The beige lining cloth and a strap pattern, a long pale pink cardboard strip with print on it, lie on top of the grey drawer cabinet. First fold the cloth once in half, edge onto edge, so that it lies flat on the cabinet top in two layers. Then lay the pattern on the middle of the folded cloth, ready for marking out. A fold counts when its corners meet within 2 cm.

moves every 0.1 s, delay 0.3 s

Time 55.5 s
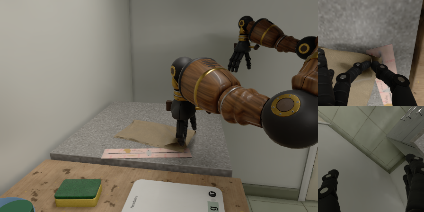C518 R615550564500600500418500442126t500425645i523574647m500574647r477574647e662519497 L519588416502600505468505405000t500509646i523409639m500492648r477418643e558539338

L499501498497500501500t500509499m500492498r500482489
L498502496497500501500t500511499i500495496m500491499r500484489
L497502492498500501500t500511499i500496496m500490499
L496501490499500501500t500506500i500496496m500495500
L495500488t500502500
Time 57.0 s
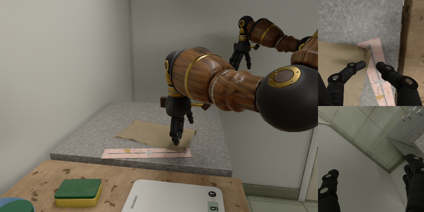C518 R615550564500600500418500442126t500425645i523574647m500574647r477574647e662519497 L515582410503600508468509406019t500519645i523398629m500483646r477398629e550527328

L528512497505511498500
L525516496505511497500
L516518497504509498500
L508516499503505499500
L502511500501502499500
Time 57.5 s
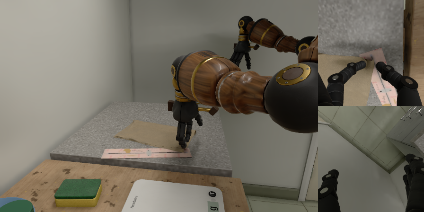C518 R615550564500600500418500442126t500425645i523574647m500574647r477574647e662519497 L524587410507599513457515411019t500519645i523397629m500483646r477398629e552526323

L499506499
L499504498
L499503494t500501501
L499503490t500502502
L499502488t500504502
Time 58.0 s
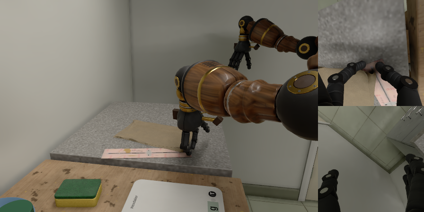C518 R615550564500600500418500442126t500425645i523574647m500574647r477574647e662519497 L525592409508599515453517414016t500516643i523397629m500483646r477398629e555527322

L500501488t500506503
L500497492t500508503
L499492497500499500500t500509503
L495486507502495499500t500506502
L492483517504491498500t500501500
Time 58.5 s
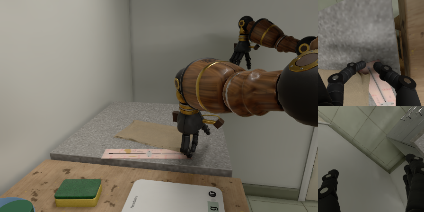C518 R615550564500600500418500442126t500425645i523574647m500574647r477574647e662519497 L525591404509599515453517414016t500516644i523397629m500483646r477398629e551519317

L492488522504489498500t500498499
L493495521504489498500
L496499513
L499500504501498500500
L500500500t500499500
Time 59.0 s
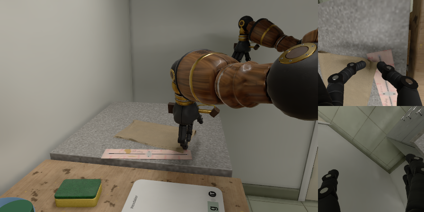C518 R615550564500600500418500442126t500425645i523574647m500574647r477574647e662519497 L522585413509597522467524408020t500520645i523397629m500483646r477398629e550521321

hold
L500501500
L501507501499500501500
L501512503498500501500
L501513503498500501500
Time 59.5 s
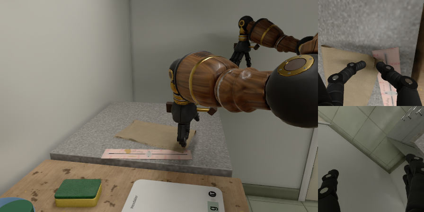C518 R615550564500600500418500442126t500425645i523574647m500574647r477574647e662519497 L521586414508597523469524408019t500519645i523397629m500483646r477398629e550523322

L501510502498500501500
L501505501
hold
L501501502
L501501503
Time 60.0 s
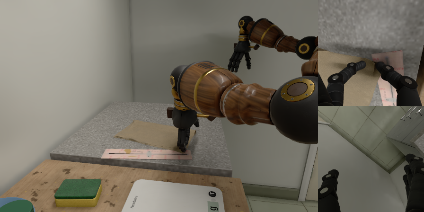C518 R615550564500600500418500442126t500425645i523574647m500574647r477574647e662519497 L522591415507598520469521407018t500518645i523397629m500483646r477398629e555531326

L501500504499500500500
L501499504498500500500
L501499505497500501500
L500499505496500502500
L500499505496500501500
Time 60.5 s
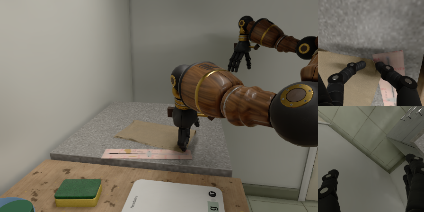C518 R615550564500600500418500442126t500425645i523574647m500574647r477574647e662519497 L522591417507598518469519407018t500518645i523397629m500483646r477398629e556534329

L500500504496500501500
hold
hold
L500499500
hold
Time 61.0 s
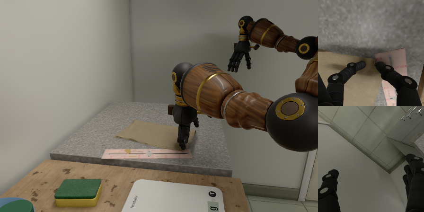C518 R615550564500600500418500442126t500425645i523574647m500574647r477574647e662519497 L522591419505599512468513406018t500519645i523397629m500483646r477398629e559540336

hold
hold
L500499499499500501500t500495500m500504500
L500499498498500501500
L499499497498500501500t500495500m500504500
L499500497498500500500t500495500m500504500
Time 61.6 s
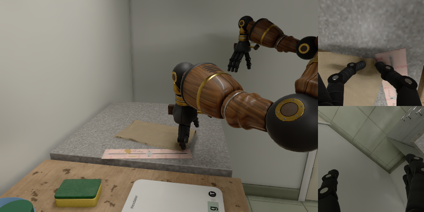C518 R615550564500600500418500442126t500425645i523574647m500574647r477574647e662519497 L522591419504599512468512406018t500519645i523397629m500483646r477398629e559540336

L499500497497500500500t500495500m500504500
L499500497498500501500t500495500m500504500
L500500498499500501500t500495500m500504500
Lt500495500m500504500
L500499499t500495500m500504500
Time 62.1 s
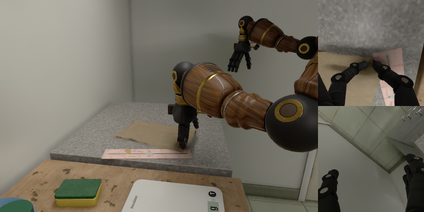C518 R615550564500600500418500442126t500425645i523574647m500574647r477574647e662519497 L521591417503600507468508406005t500511645i523397629m500489646r477398629e560541337

Lt500494500m500505500
L500497500t500494499m500506499
L500493501t500496499m500504499
L500488502501500500500t500493497i500501501m500508497r500501500
L499486503501500499500t500491496i500506505m500512495r500504503
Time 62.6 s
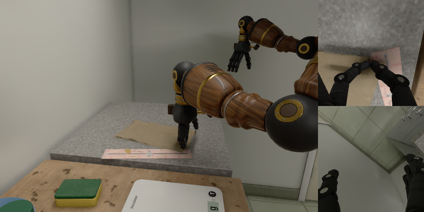C518 R615550564500600500418500442126t500425645i523574647m500574647r477574647e662519497 L521591417502600507468507406000t500507646i523397629m500491648r477398629e559540337

L499490502501500499500r500506505
Li500506505r500506505
Li500506505r500506505
Li500506505r500506505
Li500507505r500507505
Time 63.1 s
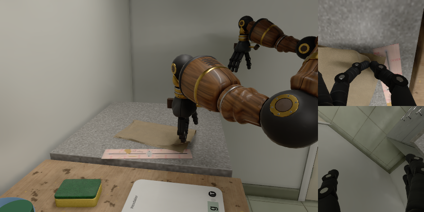C518 R615550564500600500418500442126t500425645i523574647m500574647r477574647e662519497 L521585418503600508468509406000t500505646i523403634m500490648r477403634e557538337

Li500505503
Li500502501r500502501
L500496501i500503502r500502501
L498486504502500500500i500504502r500502501
L497475508504500499500r500503502
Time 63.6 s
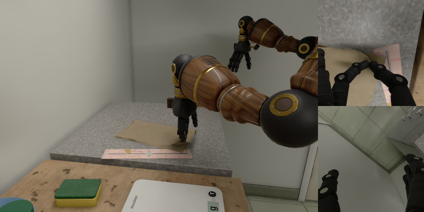C518 R615550564500600500418500442126t500425645i523574647m500574647r477574647e662519497 L521585418503600508468509406000t500505645i523411640m500489649r477411640e557538337

L496469512506500498500r500503502
L494468515506500497500i500503501
L492467517506500497500
L491468518506500498500i500502501
L490471516506500498500
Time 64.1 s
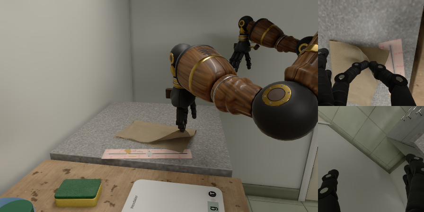C518 R615550564500600500418500442126t500425645i523574647m500574647r477574647e662519497 L519574422505599515468516407000t500504645i523415642m500489649r477414642e550532337

L491475513505500498500
L493480510
L495485507
L497492503
L499498501
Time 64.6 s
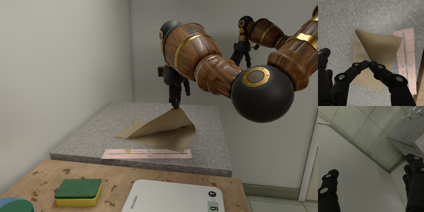C518 R615550564500600500418500442126t500425645i523574647m500574647r477574647e662519497 L514558431509597524469526409000t500504645i523418643m500489649r477415642e543528344

hold
hold
hold
hold
L501506490499500501500
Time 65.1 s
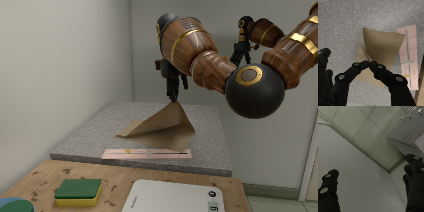C518 R615550564500600500418500442126t500425645i523574647m500574647r477574647e662519497 L513556432509597525469526409000t500504645i523418643m500489649r477415642e543529345

L502513480498500501500
L503521475498500501500
L504527474498500501500
L506532475496500501500
L507535477494500501500
L507535481494500502500
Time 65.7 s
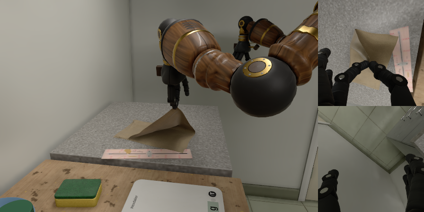C518 R615550564500600500418500442126t500425645i523574647m500574647r477574647e662519497 L514563424507597522469523408000t500504645i523418643m500489649r477415642e543522332

L507534485494500502500
L505531488493500502500
L503526492494500503500
L501514496496500502500
L501504499
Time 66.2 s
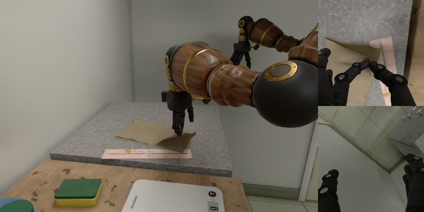C518 R615550564500600500418500442126t500425645i523574647m500574647r477574647e662519497 L517582413505599511468512406000t500504645i523418643m500489649r477415642e551529329

hold
hold
hold
hold
hold
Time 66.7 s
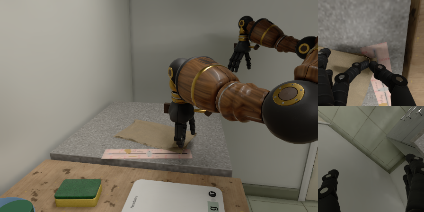C518 R615550564500600500418500442126t500425645i523574647m500574647r477574647e662519497 L518588411503600506468507406000t500505645i523418643m500490648r477415642e554533331

hold
L500503499497500501500
L500506499495500502500r500499499
L500504499496500502500t500498498i500495497m500509496r500495497
L500502499497500501500t500501499i500486491m500506497r500489493
L499501498497500501500t500512499i500484490m500494498r500488491
L498502496497500501500t500514500i500485490m500492499r500491493
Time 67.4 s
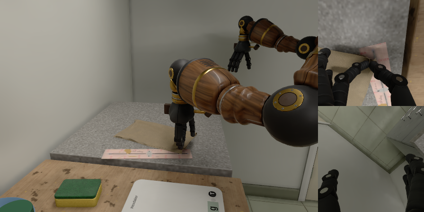C518 R615550564500600500418500442126t500425645i523574647m500574647r477574647e662519497 L518589411501600502468502405000t500505645i523418643m500490648r477415642e557537334

L497502492498500501500t500514499i500491493m500491499
L496501490t500507500m500495500r500495496
L495499489499500500500t500502500m500499500
L495498489
L495493491502500499500r500496496
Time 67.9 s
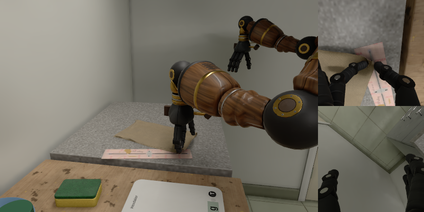C518 R615550564500600500418500442126t500425645i523574647m500574647r477574647e662519497 L517590408499600497468497405017t500518645i523399631m500483646r477405635e557537334

L494487495506500498500r500497497
L492480501508500498500r500497497
L490477505508500497500
L493485504505500498500
hold
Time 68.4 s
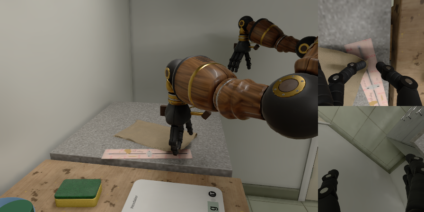C518 R615550564500600500418500442126t500425645i523574647m500574647r477574647e662519497 L513586404501600502468502405018t500519645i523399630m500483647r477401632e549524325

hold
hold
L501498508500493500500t500504500m500495500
L501498516499486500500t500513500m500487500
L501497520499484500500t500521500m500479500
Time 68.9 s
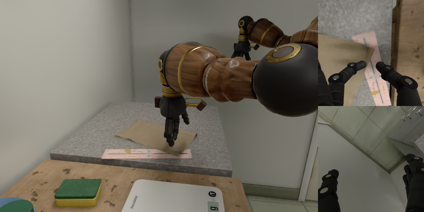C518 R615550564500600500418500442126t500425645i523574647m500574647r477574647e662519497 L511581406503600508468509406018t500519645i523399630m500483646r477401632e546519324

L502497521499485500500t500526500m500475500r500496496
L502498520499485500500t500528500m500473500
L501498519499484500500t500528500m500472500
L501498519499484500500t500525500m500474499
L502499520499485500500m500483499
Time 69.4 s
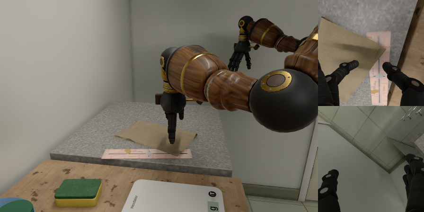C518 R615550564500600500418500442126t500425645i523574647m500574647r477574647e662519497 L512580416501600507496507400070t500544645i523399630m500456647r477401632e551533337

L502500520499485500500t500511499
L501500520499484500500t500508499
L501500519499485500500
L502500519499485500500t500503499
L502501519500484500500
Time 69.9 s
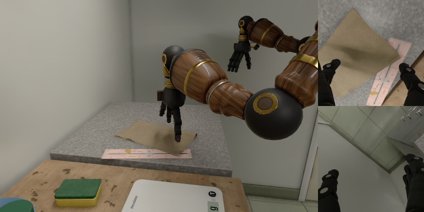C518 R615550564500600500418500442126t500425645i523574647m500574647r477574647e662519497 L512580426500600506523505403120t500568646i523399630m500431647r477401632e555542353

L501502519499484500500
L501502520499485500500
L501503520499485500500
L501504519499485500500
L502503519499485500500
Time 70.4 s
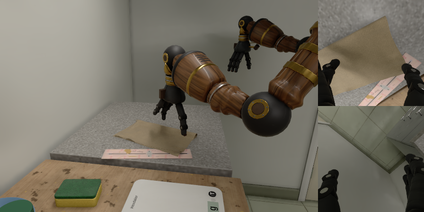C518 R615550564500600500418500442126t500425645i523574647m500574647r477574647e662519497 L513581438499600504553503416124t500572645i523399630m500430646r477401632e560547368

L502503520500485500500
L501504520500485500500
L501505519499484500500
L501504518499485500500
L501502511500491501500
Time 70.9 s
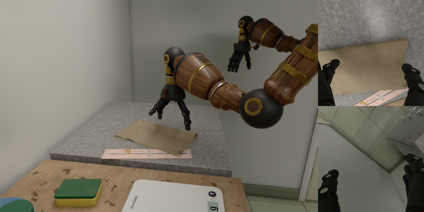C518 R615550564500600500418500442126t500425645i523574647m500574647r477574647e662519497 L513583449499600502576502435124t500572645i523399630m500430646r477401632e564548382

hold
L501500499500500500500
hold
L500501499
L499508498
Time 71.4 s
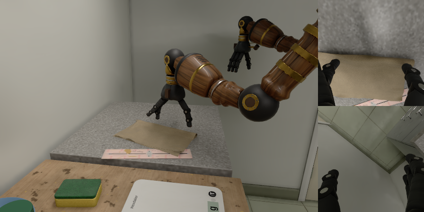C518 R615550564500600500418500442126t500425645i523574647m500574647r477574647e662519497 L514584454499600501585501447124t500572645i523399630m500430646r477401632e565547388

L498516497
L498515497
L499510498
L499505497
L498502496500501500500
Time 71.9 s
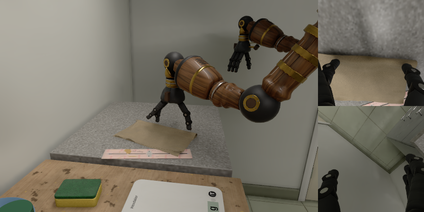C518 R615550564500600500418500442126t500425645i523574647m500574647r477574647e662519497 L513590453499600500584501446124t500572645i523399630m500430646r477401632e566548387

L496500494500502500500
L496500493500503500500
L496500493500503501500
L496500493500502501500
L497499495500501500500
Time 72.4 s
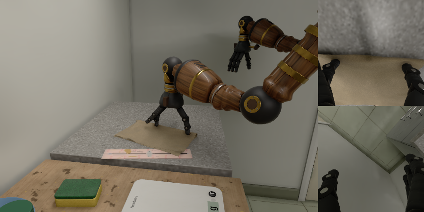C518 R615550564500600500418500442126t500425645i523574647m500574647r477574647e662519497 L512591451499600500583501445124t500572644i523399630m500430646r477401632e565548385

hold
hold
hold
L501501500
L501502500
